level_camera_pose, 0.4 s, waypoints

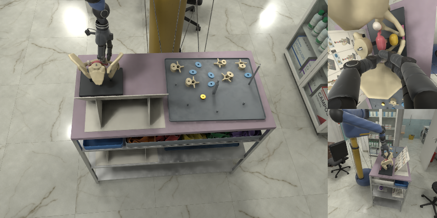R -239 1095 934, -4 97 -24, 17 25 95, 0, tips 0 -12 175, 15 -1 173, -15 17 179. Base. Camera 2159, 5 86 51, 100 -6 0
R440774484496597476517525595000t500500500i500500500m500500500 B500500500

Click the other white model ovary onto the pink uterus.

Rt500516493i500497499m500482493
